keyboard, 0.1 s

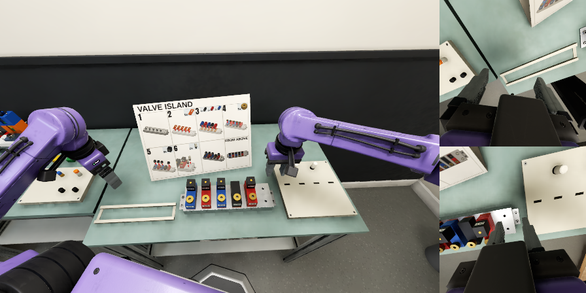R 188 481 314, 0 100 0, 100 0 4, 37. L -359 460 282, 0 100 0, 84 0 -54, 92. Base. Head 14 49. Camera 608, 0 75 66, 100 0 0

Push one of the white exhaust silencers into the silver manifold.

R> d17 f2 w10
